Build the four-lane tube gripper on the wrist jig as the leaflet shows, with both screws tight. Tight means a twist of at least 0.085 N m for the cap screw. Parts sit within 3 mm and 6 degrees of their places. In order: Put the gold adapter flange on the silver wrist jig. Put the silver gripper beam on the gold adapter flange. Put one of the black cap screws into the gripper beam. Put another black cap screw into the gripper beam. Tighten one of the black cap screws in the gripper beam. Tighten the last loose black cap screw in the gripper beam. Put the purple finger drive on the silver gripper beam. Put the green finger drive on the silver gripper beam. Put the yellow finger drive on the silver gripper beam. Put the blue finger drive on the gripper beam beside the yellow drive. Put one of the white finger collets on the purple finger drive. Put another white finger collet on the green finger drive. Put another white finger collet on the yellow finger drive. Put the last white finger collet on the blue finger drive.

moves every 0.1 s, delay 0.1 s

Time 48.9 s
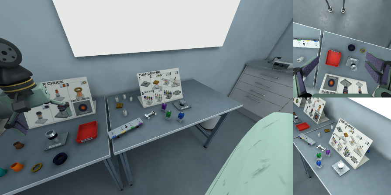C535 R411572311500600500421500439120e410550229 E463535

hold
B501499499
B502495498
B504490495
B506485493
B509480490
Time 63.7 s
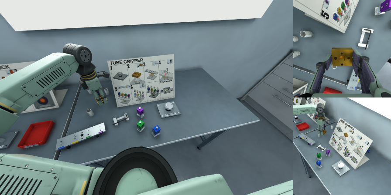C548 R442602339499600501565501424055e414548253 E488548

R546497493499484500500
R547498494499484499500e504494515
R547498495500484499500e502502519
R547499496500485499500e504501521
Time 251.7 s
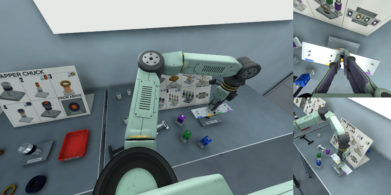C548 R596612336499600500589501546007e506549333 E488548

hold
hold
hold
hold
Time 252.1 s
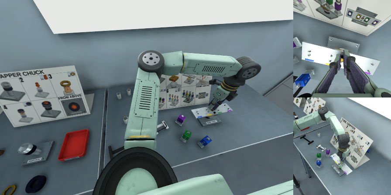C548 R596612336499600500589501546006e506549333 E488548

R500501500500519500500e499509503
R500501501500538500500
R500501501499546500500
R500501501499547500500
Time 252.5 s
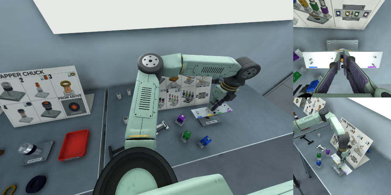C548 R596612336499600500600501504006e506553334 E488548

R500501500500547499500
R501501500500547499500
R501501500500547500500
R501501500500547500500
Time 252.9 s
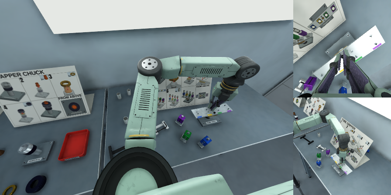C548 R596612336500600500585500448006e506556335 E488548

R501501500500548500500
R501501500500547500500
R501501500500546500500
R501501500500546500500
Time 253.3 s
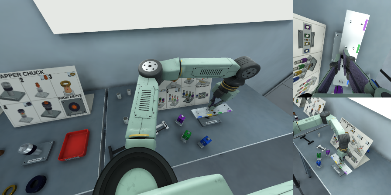C548 R596612336500600500533501406005e506559335 E488548

R501501500500547500500e501511502
R501501500500548500500
R501501500499548500500
R501501499499547500500
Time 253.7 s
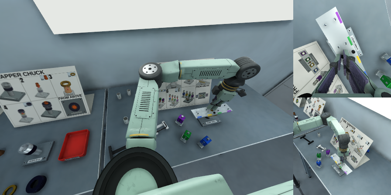C548 R597612336500600500457500410005e507563336 E488548

R501501499500546500500
R501501499500546499500
R501501499500546499500
R501500499500547500500
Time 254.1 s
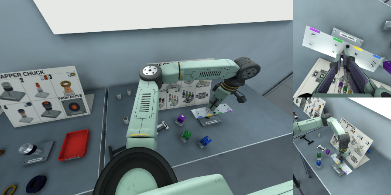C548 R597612336500600500414500449005e507565336 E488548

R500501499500547500500
R500501499500544500500
R500501500500528500500e501506500
hold
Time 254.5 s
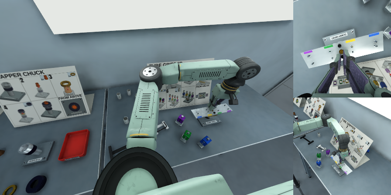C548 R597612336500600500401500512005e508566337 E488548

hold
hold
hold
R500501500500500500506
hold
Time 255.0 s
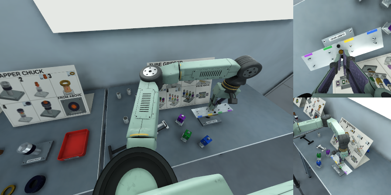C548 R597611336500600500401500514005e508566337 E488548

hold
R500501500
R500499500500496500500
R500499500500479500500
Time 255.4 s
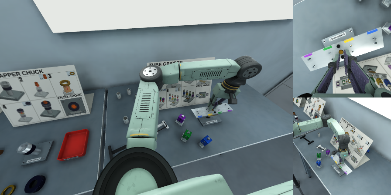C548 R597611336500600500401500512012e508566336 E488548

R500499501500460500500
R500499501500451500500
R500499501500449500500
R500499500500450500500
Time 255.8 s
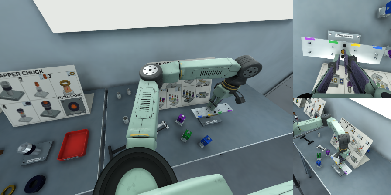C548 R597611336500600500413500450012e508563336 E488548

R499500501500448500500e498497500
R499500501500448500500
R499500500500449500500
R500500500500449500500
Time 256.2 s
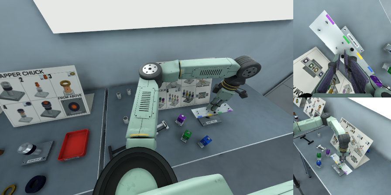C548 R597611336500600500462500407012e507562336 E488548

R500500500500448500500
R499500500500448500500
R499500500500450500500
R499500500500450500500e498495499
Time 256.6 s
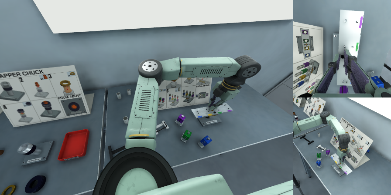C548 R596611336500600500545500411012e506558335 E488548

R500500500500450500500
R499500499500449500500
R499500499500448500500
R500500499500449500500
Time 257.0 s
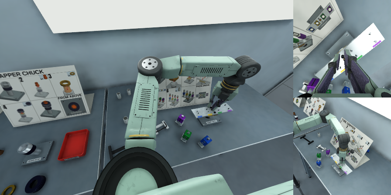C548 R596611336500600500593500464012e506555335 E488548

R500500500500448500500
R500500500500449500500
R500499500500453500500e500493498
R500500499500469500500
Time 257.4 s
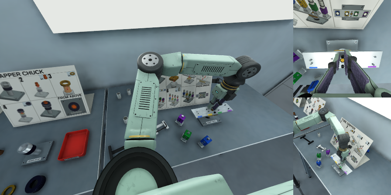C548 R596611336500600500596500529012e506551334 E488548

hold
R500500500
hold
R500500500500500500494
hold
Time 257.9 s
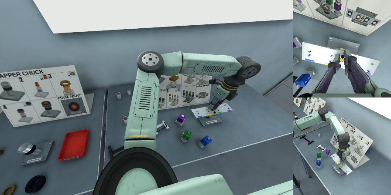C548 R596611336500600500589500546012e506550333 E488548

hold
hold
hold
hold
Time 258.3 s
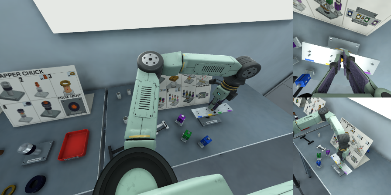C548 R596611336500600500589500546006e506550333 E488548

hold
hold
hold
hold
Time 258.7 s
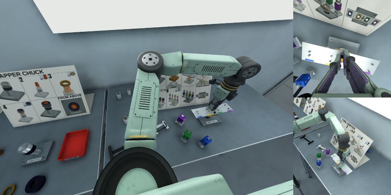C548 R596611336500600500589500546005e506550333 E488548

R500500500500519500500
R500500501500538500500
R500500501500546500500
R501500501500547500500
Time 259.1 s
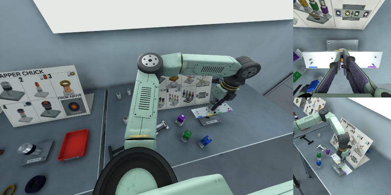C548 R596611336500600500599500513005e506552334 E488548

R501500501500547500500
R501500501500546500500
R500500500500547500500
R500500500500546499500
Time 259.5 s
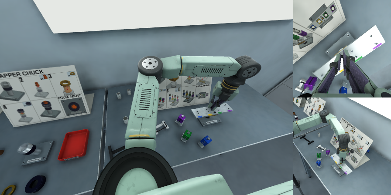C548 R596611336499600500585501447005e506555335 E488548

R500500500500546499500
R500500500500547500500
R501500500500546501500
R501500500500546500500
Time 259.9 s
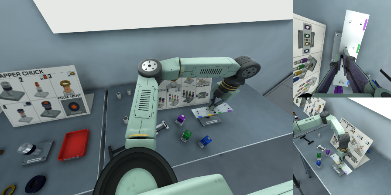C548 R596611336500600500524500403005e506559335 E488548

R501500500500546500500
R501500500500547500500
R501500500500546500500e502510502
R500500500500546500500
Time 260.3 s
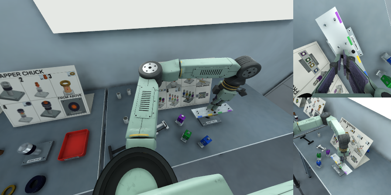C548 R597612336500600501465500406005e507561336 E488548

R500500499500546500500
R500500499500547500500
R500500499499547500500
R500500499500546500500
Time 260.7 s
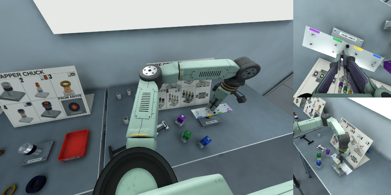C548 R597612336500600500414501449005e507565336 E488548

R500500499500547500500
R500500499500543500500
R500500500500528500500
hold
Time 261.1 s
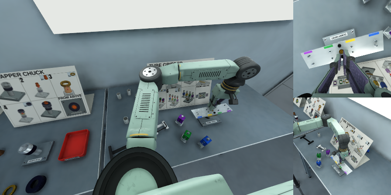C548 R597612336501600500400501510005e507566337 E488548

hold
hold
hold
R500500500500500500506
hold
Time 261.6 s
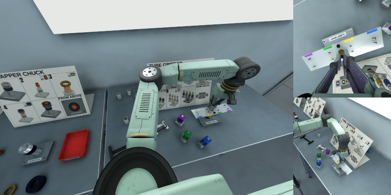C548 R597612336501600500401501514006e507566337 E488548

hold
hold
R500499500500489500500
R500499500500469500500e501499500
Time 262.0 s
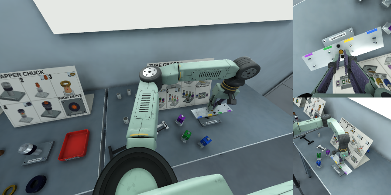C548 R597612336501600500401501512012e507566337 E488548

R500499501500454501500
R500500501500449500500
R500500500500448500500
R500500500500449500500
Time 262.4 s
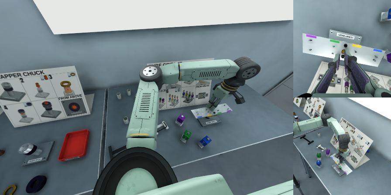C548 R597612336500600500414500449012e508565336 E488548

R500500500500450500500
R499500500500449500500
R499500501500449500500
R499500500500448500500
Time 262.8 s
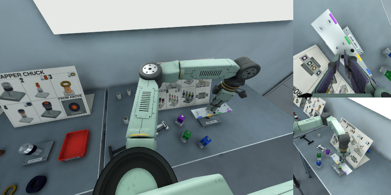C548 R597612336500600500481500402012e507562336 E488548

R499500500500449500500e498497499
R499500500500449500500
R500500500500449500500
R500499500500449500500
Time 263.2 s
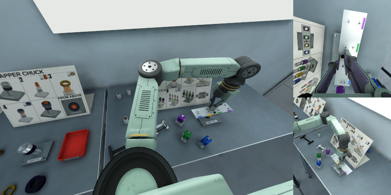C548 R596611336500600500545500411012e506560336 E488548

R500500499500449500500
R499500500500449500500
R499500499500449500500
R500500499500450500500
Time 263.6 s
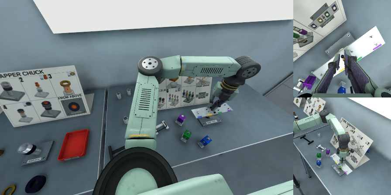C548 R596611336500600500594500465012e506555335 E488548

R500500499500449500500
R500500500500449500500e499492498
R500500500500460500500
R500500500500480500500
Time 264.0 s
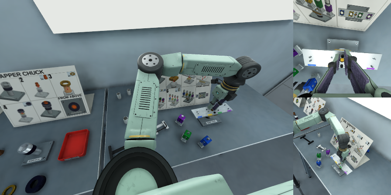C548 R596612336500600500593500537012e506551334 E488548

hold
hold
hold
R500500500500500500494
hold
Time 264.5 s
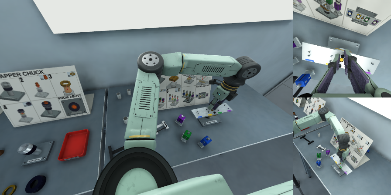C548 R596612336500600500589500546012e506551333 E488548

hold
hold
hold
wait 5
R500501500500519500500
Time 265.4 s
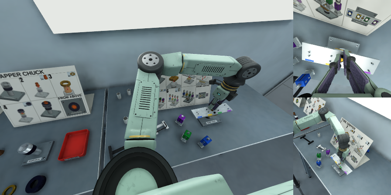C548 R596612336500600500589500546007e506551333 E488548

R500501500500538500500
R500501501500545500500
R500500501500546500500
R501500501500546500500
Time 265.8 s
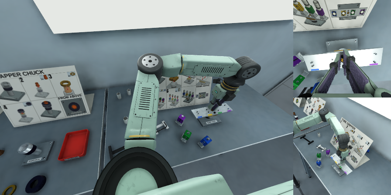C548 R596612336500600500600500504006e506553334 E488548

R501500501500546500500
R501500501500547500500
R501500500500545500500
R501501500500534499500
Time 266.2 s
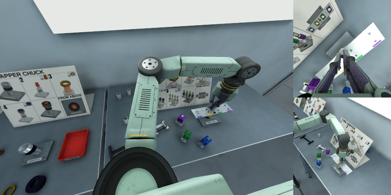C548 R596612336499600500580501440006e506556335 E488548

R501501500500523499500
R500501500500517500500e501507501
R500501500500515500500
R500501500499515500500
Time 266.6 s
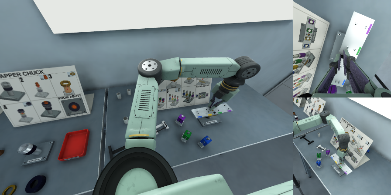C548 R596612336500600501551501414007e506558335 E488548

R500500500500515500500
R500500500500516500500
R500501500500515500500
R500501500500515500500
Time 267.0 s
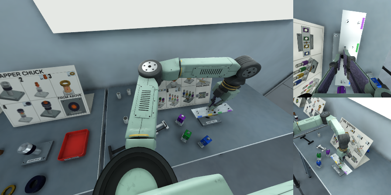C548 R596611336500600500530500405007e506559336 E488548

R501500500500515500500
R501500500500516500500
R500500500500518500500
R500500500500528500500
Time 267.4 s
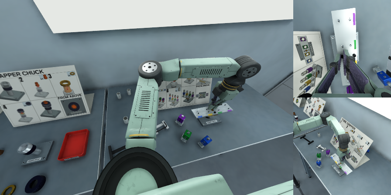C548 R596611336500600500504500400005e507561336 E488548

R501500500500539500500
R501500500500545500500
R501500499500546500500
R501501499500546500500
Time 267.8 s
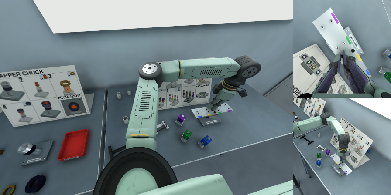C548 R597611336500600500457500410006e507562336 E488548

R500501500500544500500
R500501500500534500500
R500500500500522500500
R500500500500517500500
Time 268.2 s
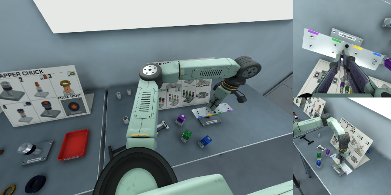C548 R597611336500600500413500450006e507564336 E488548

R500500500500516500500
R500500500500515500500
R500500500500517500500
R500500499500528500500
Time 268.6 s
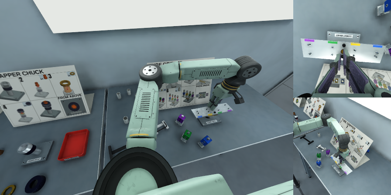C548 R597611336500600500403500475005e507565336 E488548

R500500499500536500500
R500500499500526500500
R500501500500510500500
hold
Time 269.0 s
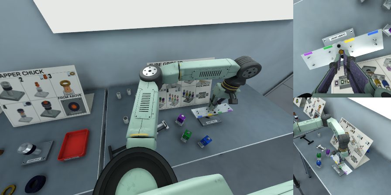C548 R597611336501600500401500512007e507565336 E488548

hold
hold
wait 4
R501500500500500500504
hold
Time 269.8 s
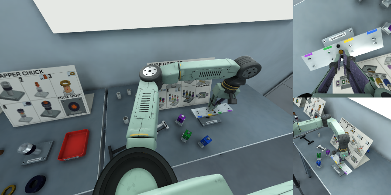C548 R597611336500600500401500514008e508565337 E488548

hold
hold
R500500500500489500500e500503500
R500500501500469500500
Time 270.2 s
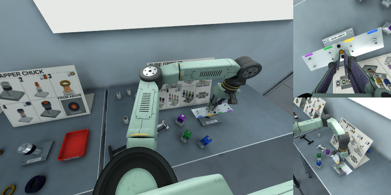C548 R597611336500600500401500512011e508565336 E488548

R500499501500454500500
R499499501500450500500
R499500500500449500500
R500500500500449500500
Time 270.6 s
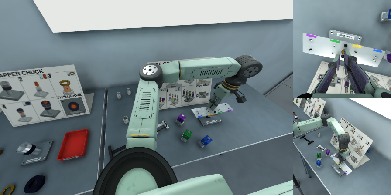C548 R597611336500600500414500450011e507564336 E488548

R500500500500449500500e499497500
R499500500500449500500
R499501500500449500500
R499500501500449500500
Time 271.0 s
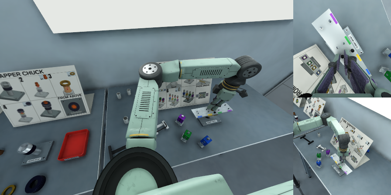C548 R597611336500600501472500404011e507562336 E488548

R500499500500450500500
R500499500500449500500
R499500500500449500500
R499500500500449499500
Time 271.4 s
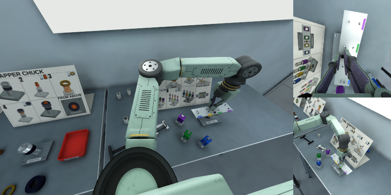C548 R596611336499600500545501411011e507559335 E488548

R500500499500449499500e498495499
R499500499500449500500
R500500500500449500500
R500500500500449500500
